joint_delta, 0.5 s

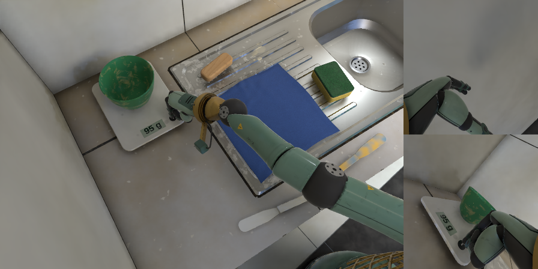R joints 102 50 -66 41 -78 26 135, 317 -715 835, 20 -27 -94, 32 -89 33, 0, tips 18 37 67, 15 38 104, 5 36 62. L joints 137 -11 81 40 104 91 -129, 438 -49 1077, 0 0 -100, -100 0 0, 81, tips 13 10 103, 18 -89 104, 3 -89 105. Torso joints 560. Camera 436 -352 1519, -20 -37 -91, -86 52 -2

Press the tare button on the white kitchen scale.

R545482458526483520511500t500500500i499500500m500500500 L501501500501500500501500
